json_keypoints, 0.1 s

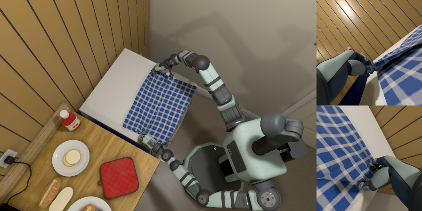R 310 -669 25, -9 6 -99, 86 -50 -11, 54, tips 13 8 105, 18 74 106, 4 74 106, -10 72 102. L 527 -298 30, 32 -65 -69, -53 48 -70, 0, tips 12 -40 104, 21 -44 106, 4 -37 104, -10 -36 101. Camera 609 90 1417, -15 -36 -92, -96 28 5
{"right": {"points": [321.2, -676.8, 144.3, 278.4, -651.0, 29.2, 341.9, -687.7, 21.0], "thumb": [12.7, 7.8, 104.8], "index": [17.9, 73.9, 105.7], "middle": [3.7, 74.4, 105.5], "ring": [-10.3, 72.3, 102.5]}, "left": {"points": [488.1, -220.4, 112.2, 521.6, -293.7, 22.6, 532.2, -303.3, 36.6], "thumb": [12.4, -40.2, 104.1], "index": [21.0, -43.9, 106.1], "middle": [3.9, -36.9, 103.6], "ring": [-9.6, -35.9, 101.2]}}

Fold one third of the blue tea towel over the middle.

{"right": {"points": [310.5, -674.9, 142.5, 275.2, -653.0, 25.3, 330.8, -685.8, 20.3], "thumb": [12.7, 5.8, 104.8], "index": [17.9, 73.9, 104.7], "middle": [3.7, 72.4, 105.5], "ring": [-10.3, 70.8, 102.5]}, "left": {"points": [487.8, -220.5, 112.4, 521.1, -293.6, 22.7, 531.9, -303.4, 37.0], "thumb": [14.9, -57.5, 96.4], "index": [15.7, -28.2, 99.4], "middle": [4.0, -34.0, 102.0], "ring": [-9.6, -35.8, 101.2]}}
